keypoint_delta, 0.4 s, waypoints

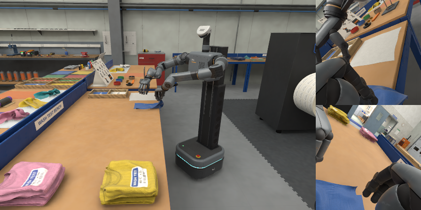R -111 498 1655, -10 96 -24, -47 -26 -84, 37, tips 17 20 124, 26 74 125, 6 74 124, -15 74 121. L 25 528 1584, -5 98 18, 66 17 -73, 0, tips 14 -43 122, 24 -49 124, 6 -51 126, -13 -48 121. Base. Camera 606, 0 35 94, 100 -1 0

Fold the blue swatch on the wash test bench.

R455510437507499532522513522t500500500i500499500m500499500r500499500 L490501500517500493522502497t507471485i498519491m500513492r500500500 B500500500
